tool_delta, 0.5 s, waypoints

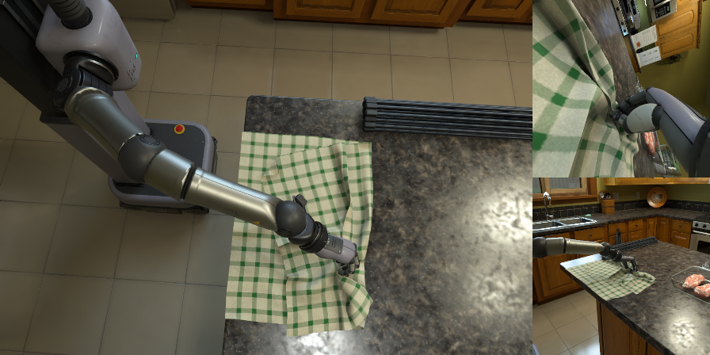R 165 833 87, 17 92 -36, 96 -25 -17, 0, tips 14 43 101, 19 49 106, 4 47 105, -11 43 102. Camera 1767, 0 95 33, 100 0 0

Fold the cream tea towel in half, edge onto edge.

R500500500500500500535t499473504i499513499m500516500r500519500
